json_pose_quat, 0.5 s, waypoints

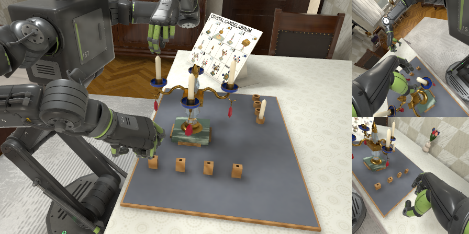R 409 -345 217, -8 26 -96, 83 56 9, 26, tips 16 18 106, 16 75 107, 6 43 74, -10 40 66, -22 39 60. L 330 8 334, -2 -1 -100, 1 100 -1, 42, tips 15 -19 125, 24 -75 126, 6 -76 125, -10 -41 66, -21 -39 60. Base. Camera 624 -777 616, -24 80 -54, 95 30 1
{"right": {"position": [0.409, -0.345, 0.217], "rotation": [0.096, -0.460, -0.877, -0.099], "gripper": 0.026, "thumb": [0.016, 0.018, 0.106], "index": [0.016, 0.075, 0.107], "middle": [0.006, 0.043, 0.074], "ring": [-0.010, 0.040, 0.066], "little": [-0.022, 0.039, 0.060]}, "left": {"position": [0.330, 0.008, 0.334], "rotation": [0.011, -0.006, -1.000, 0.005], "gripper": 0.042, "thumb": [0.015, -0.019, 0.125], "index": [0.024, -0.075, 0.126], "middle": [0.006, -0.076, 0.125], "ring": [-0.010, -0.041, 0.066], "little": [-0.021, -0.039, 0.060]}, "base": [0.000, 0.000, 0.000]}

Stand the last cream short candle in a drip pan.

{"right": {"ring": [-0.010, 0.040, 0.065], "little": [-0.021, 0.039, 0.060]}, "left": {"position": [0.421, 0.136, 0.338], "rotation": [0.001, 0.194, -0.981, 0.000], "gripper": 0.041, "thumb": [0.015, -0.019, 0.124], "index": [0.024, -0.076, 0.125], "little": [-0.021, -0.039, 0.059]}}
